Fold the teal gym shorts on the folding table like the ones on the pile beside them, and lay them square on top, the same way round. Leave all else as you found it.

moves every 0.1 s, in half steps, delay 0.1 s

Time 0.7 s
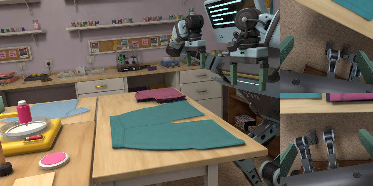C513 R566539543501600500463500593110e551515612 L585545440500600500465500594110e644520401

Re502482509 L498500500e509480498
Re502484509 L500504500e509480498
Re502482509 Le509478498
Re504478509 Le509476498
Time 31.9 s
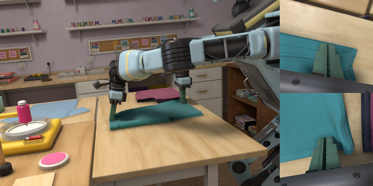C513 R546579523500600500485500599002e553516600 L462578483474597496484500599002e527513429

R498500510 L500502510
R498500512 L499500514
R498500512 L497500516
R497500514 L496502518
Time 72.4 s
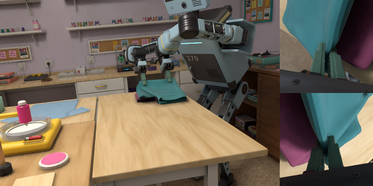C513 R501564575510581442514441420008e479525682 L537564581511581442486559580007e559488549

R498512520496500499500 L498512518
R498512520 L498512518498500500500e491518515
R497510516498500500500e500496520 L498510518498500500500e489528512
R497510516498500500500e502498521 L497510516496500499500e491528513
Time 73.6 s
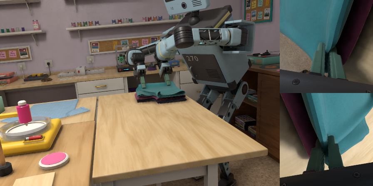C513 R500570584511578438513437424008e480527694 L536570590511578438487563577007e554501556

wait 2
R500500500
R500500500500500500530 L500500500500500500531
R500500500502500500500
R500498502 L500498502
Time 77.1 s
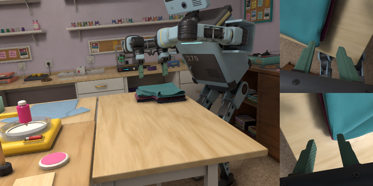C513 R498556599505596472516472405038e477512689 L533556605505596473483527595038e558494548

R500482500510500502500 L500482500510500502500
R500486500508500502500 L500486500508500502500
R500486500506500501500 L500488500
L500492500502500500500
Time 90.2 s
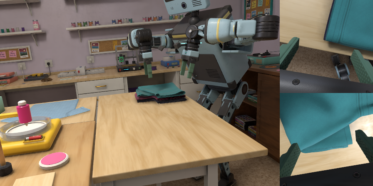C513 R508549566505600501516500401099e488503642 L552549542475597497485500599093e630498498

R490476571 L539476489502500492500
R491474574e477484565 L541476490502500490500
R491474574502500502500 L543476490502500490500
R490476571 L540476492500500492500
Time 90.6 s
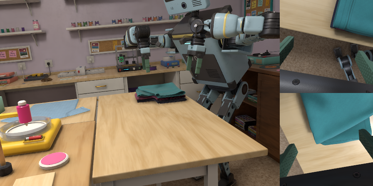C513 R505543584503600500515500401110e482501657 L562543540481598498485500599110e636496498

R491478567500500502500 L538476491500500492500
R492478562 L535478491502500492500
R493480558 L532480492502500492500
R494482552502500502500e497486548 L530484494
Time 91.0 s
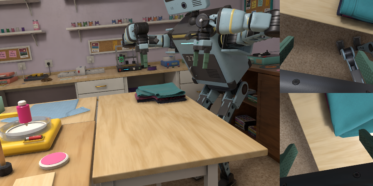C513 R503538599501600500515500401110e478499671 L571538538487599498485500599110e643495499

R493484546 L526486493501498496500
R495488536e502472539 L522488494501498494500e509498504
R496492528e504474533 L515490497e508500502
R499494516 L509494498e505496503
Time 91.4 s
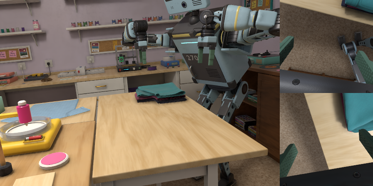C513 R501535609500600500515500401110e478495681 L577535537491600499485500599110e648494500

hold
R500500500
hold
hold
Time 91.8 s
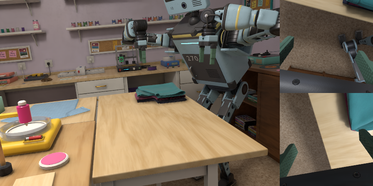C513 R501534611500600500515500401110e478494683 L578534537491600499485500599110e649494500

hold
hold
hold
hold
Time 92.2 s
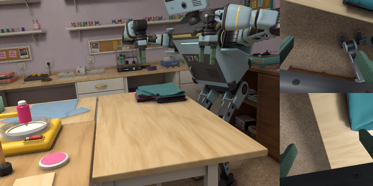C513 R501534611500600501515501401110e478494683 L578534537491600499484500599110e649494500

hold
hold
hold
hold
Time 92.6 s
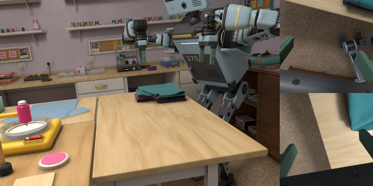C513 R501534611500600501515501401110e478494683 L578534537491600499484500599110e649494500

done
